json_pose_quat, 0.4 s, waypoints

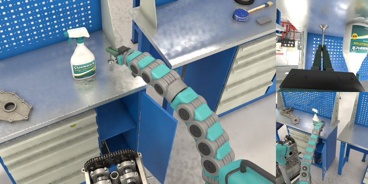R 834 179 956, 91 22 -36, -23 97 0, 4. Camera -192 603 2029, 55 -31 -78, -46 -89 3
{"arm": {"position": [0.834, 0.179, 0.956], "rotation": [0.562, -0.096, 0.819, 0.066], "gripper": 0.004}}

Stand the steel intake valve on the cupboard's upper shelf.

{"arm": {"position": [0.687, 0.183, 0.957], "rotation": [0.525, -0.122, 0.839, 0.078], "gripper": 0.000}}
